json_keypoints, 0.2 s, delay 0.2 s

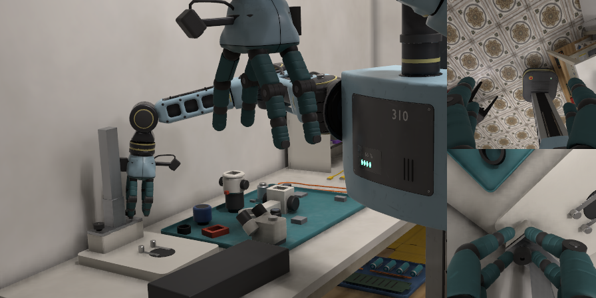R 314 -660 86, 13 -3 -99, 27 96 0, 11, tips 18 -15 130, 19 12 129, -19 20 131, -19 -18 131. L 494 237 430, 0 0 -100, 0 -100 0, 112, tips 19 66 131, 19 -66 131, -19 -66 131, -19 66 131. Base. Camera 887 901 567, -45 -87 -20, -88 47 -5
{"right": {"points": [297.7, -655.7, 205.1, 309.3, -674.7, 86.2, 317.8, -645.1, 86.3], "thumb": [18.5, -15.4, 129.8], "index": [18.6, 11.5, 128.7], "middle": [-18.6, 20.0, 131.0], "ring": [-18.6, -18.2, 130.6]}, "left": {"points": [494.5, 236.8, 549.8, 494.3, 171.0, 429.7, 494.3, 302.7, 429.8], "thumb": [18.6, 66.1, 131.0], "index": [18.6, -66.1, 131.0], "middle": [-18.6, -66.1, 131.0], "ring": [-18.6, 66.1, 131.0]}, "base": [0.0, 0.0, 0.000]}

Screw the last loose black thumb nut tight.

{"right": {"points": [301.1, -684.0, 205.5, 329.1, -697.9, 86.7, 301.9, -653.2, 86.6], "thumb": [18.5, -23.9, 131.0], "index": [18.6, 24.5, 130.7], "middle": [-18.6, 24.8, 130.9], "ring": [-18.6, -24.6, 130.5]}, "left": {"points": [494.7, 236.7, 549.8, 494.3, 170.9, 429.8, 494.3, 302.6, 429.8]}, "base": [0.1, 0.0, 0.000]}
